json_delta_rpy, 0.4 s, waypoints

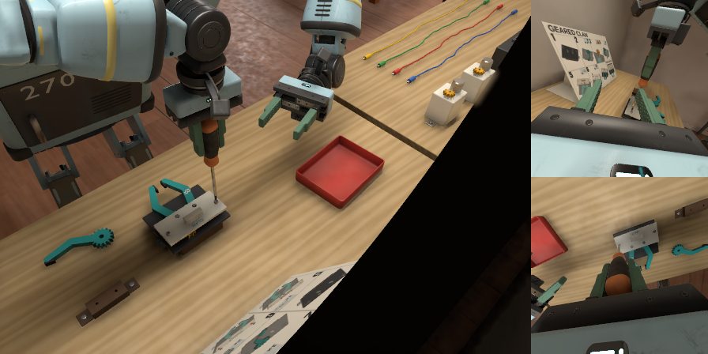R 375 121 212, 1 0 -100, -1 -100 0, 29. L 396 261 197, 42 -91 0, -91 -42 -1, 60. Base. Camera 838 -115 688, -53 42 -74, 60 80 2

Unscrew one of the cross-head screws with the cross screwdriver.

{"right": {"position": {"x": 0.3, "y": -0.4, "z": -0.2}, "rotation": {"roll": 0.0, "pitch": 0.0, "yaw": -8.4}, "grip": 0.00}, "left": {"position": {"x": 0.1, "y": 0.1, "z": -0.2}, "rotation": {"roll": -0.1, "pitch": 0.0, "yaw": 0.5}}, "base": {"forward": -0.9, "left": -0.1, "turn_left": 0.0}}
